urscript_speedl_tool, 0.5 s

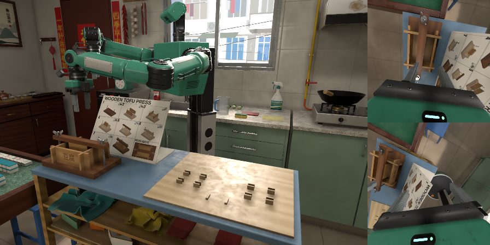R -466 104 1288, 0 100 0, -21 0 98, 110. L -442 219 1018, 0 100 0, 42 0 91, 52. Base. Camera 476, 0 27 96, 100 0 0

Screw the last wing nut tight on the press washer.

halt
